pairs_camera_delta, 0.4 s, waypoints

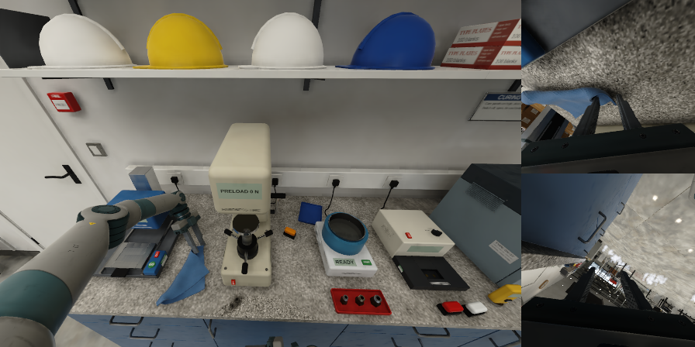R -82 643 580, -96 21 17, 11 89 -45, 60. L -297 357 842, 36 92 18, 33 -30 90, 40. Camera 1658, 0 -83 -56

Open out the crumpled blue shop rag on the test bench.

R: position x=+0 y=+0 z=+0 | L: position x=-1 y=-9 z=-3 rotation rx=+3.1 ry=+0.6 rz=+2.7 grip=-1
